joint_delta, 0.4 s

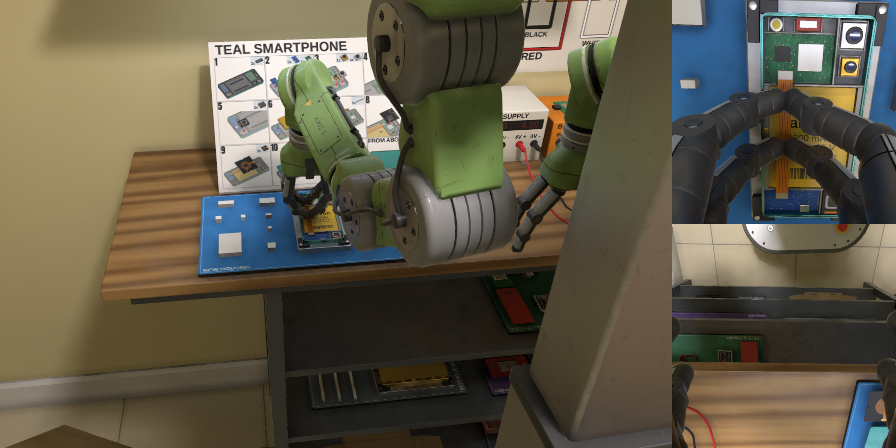R joints -37 -68 78 108 105 165 52, 237 -81 139, 0 0 -100, 0 100 0, 126, tips 18 -74 147, 18 74 147, -18 74 147, -18 -74 147. L joints 10 -18 65 57 42 -117 117, 516 265 46, 16 -2 -99, -4 -100 1, 0, tips 18 5 146, 18 -6 146, -18 -6 147, -18 7 147. Torso joints 715. Camera -478 405 691, 81 -16 -56, -18 -98 2

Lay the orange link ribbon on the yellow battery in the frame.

L500500500501500500500507t500506501i500494501m500495500r500505500
